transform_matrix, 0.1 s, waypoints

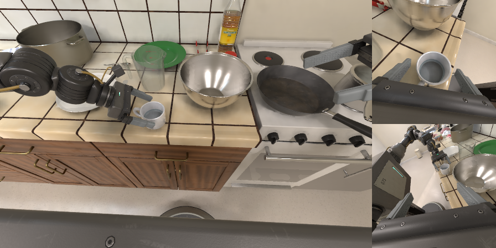R 364 -237 275, 2 89 -45, 99 -9 -13, 110. L 454 140 61, 18 -75 -63, -97 -24 0, 110. Camera 124 3 444, 59 3 -81, 4 -100 0
right matrix: 0.159 0.987 0.020 0.364 0.437 -0.089 0.895 -0.237 0.885 -0.134 -0.446 0.275; gripper: 0.110
left matrix: 0.153 -0.971 0.183 0.454 -0.615 -0.239 -0.751 0.140 0.773 0.002 -0.634 0.061; gripper: 0.110

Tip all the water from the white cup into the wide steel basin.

right matrix: 0.159 0.987 0.020 0.363 0.437 -0.089 0.895 -0.237 0.885 -0.133 -0.446 0.276
left matrix: 0.153 -0.971 0.186 0.456 -0.614 -0.241 -0.752 0.134 0.774 0.001 -0.633 0.049
